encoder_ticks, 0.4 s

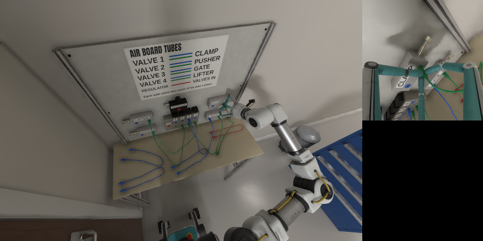R joints 100 82 -61 98 -100 62 14, 703 -449 243, 84 4 -54, -54 -2 -84, 7, tips 0 -5 163, 10 6 167, -12 3 167. Torso joints 203. Base. Head -16 53. Camera 218 -31 864, 57 -16 -80, -28 -96 -1
3183,2984,1356,3168,912,2748,2212,7,0,-5,163,10,6,167,-12,3,167,203,0,0,2048,1861,2654

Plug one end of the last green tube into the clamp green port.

3119,3061,1333,3247,837,2509,2294,0,0,-4,163,0,1,161,-1,0,161,203,0,0,2048,1860,2655
